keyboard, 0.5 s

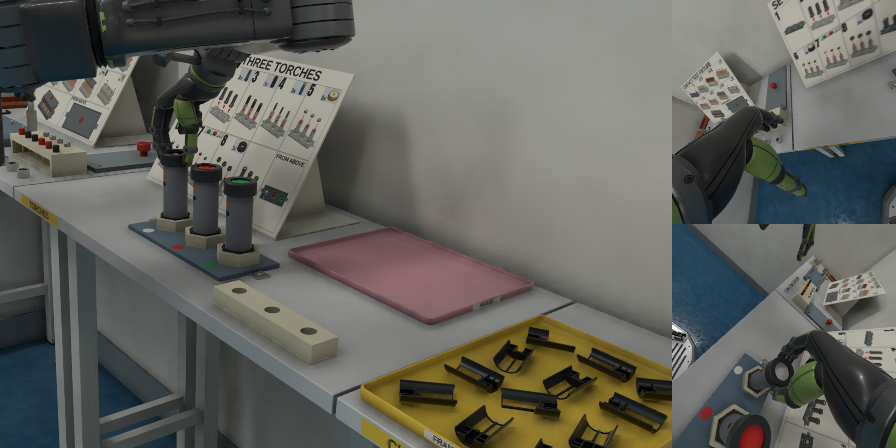R -235 292 1219, 0 100 0, -72 0 69, 40, tips 15 19 124, 24 75 126, 6 74 125, -10 40 63, -21 40 56. L -550 240 1318, 1 100 0, -46 0 -89, 96, tips 15 12 123, 21 -106 124, 4 -106 125, -13 -107 122, -28 -104 102. Base. Camera 422, 2 31 95, 100 -7 0

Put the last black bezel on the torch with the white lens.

R> a2 f1 s1 e37 x15 thumb -1 0 1 ring 0 1 -4 little -1 1 -4
